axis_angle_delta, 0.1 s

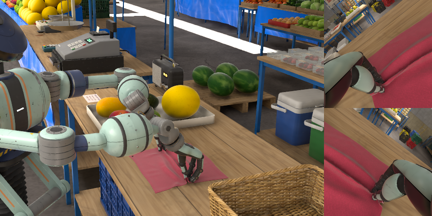R 659 148 876, -1 0 -100, 72 70 0, 0, tips 15 40 126, 22 51 126, 3 50 126, -12 47 122. L 494 320 876, 0 0 -100, -72 -69 0, 0, tips 16 -38 126, 22 -51 126, 3 -47 125, -12 -47 122. Camera 1058 -1045 1554, -36 87 -33, 92 39 1

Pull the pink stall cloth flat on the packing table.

right position: 0.1 0.0 1.3; rotation: -0.53 0.76 -0.37 0.2; gripper: 0.0; thumb: 0.1 1.7 -0.6; index: -0.1 -0.8 -0.3; middle: 0.1 -0.5 -0.3; ring: 0.0 0.0 0.0
left position: 0.1 0.1 1.3; rotation: 0.49 0.85 0.19 0.3; thumb: 0.1 -2.0 -0.7; index: -0.2 1.0 -0.4; middle: 0.1 0.4 -0.2; ring: 0.0 0.0 0.0
